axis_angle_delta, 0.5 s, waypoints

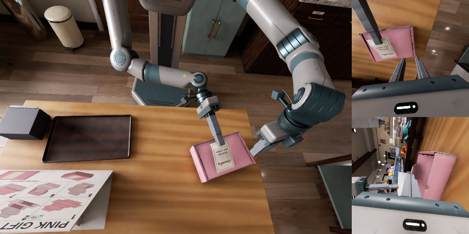R 723 297 920, 90 40 -18, -17 -7 -98, 0. L 749 420 966, 16 7 -98, -41 91 0, 34. Base. Camera 919 86 1482, -44 5 -90, -10 99 11

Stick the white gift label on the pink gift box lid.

right position: -0.8 -0.4 -2.0; rotation: -0.57 0.82 -0.01 0.9; gripper: 0.4
left position: 2.3 -3.5 -1.0; rotation: 0.61 -0.79 0.03 0.3
base: 0.0 0.0 0.0
